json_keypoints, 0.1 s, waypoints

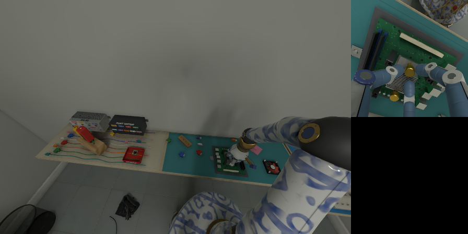R 446 4 64, 0 -1 -100, -27 96 -1, 22, tips 0 -19 146, 17 9 146, -16 9 146. Base. Head 25 45. Camera 14 186 754, 64 30 -71, 42 -91 0
{"arm": {"points": [446.3, 4.5, 184.4, 451.9, -16.4, 64.5, 440.8, 23.9, 64.3], "thumb": [0.0, -18.6, 146.3], "index": [16.8, 9.4, 146.2], "middle": [-16.4, 9.1, 145.9]}, "base": [0.0, 0.0, 0.000], "head": [0.438, 0.787]}

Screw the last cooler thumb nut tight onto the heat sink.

{"arm": {"points": [446.0, 4.4, 182.4, 460.6, -11.6, 62.5, 432.1, 19.1, 62.3], "thumb": [0.0, -18.9, 145.8], "index": [15.9, 9.6, 146.1], "middle": [-16.7, 9.2, 146.0]}}
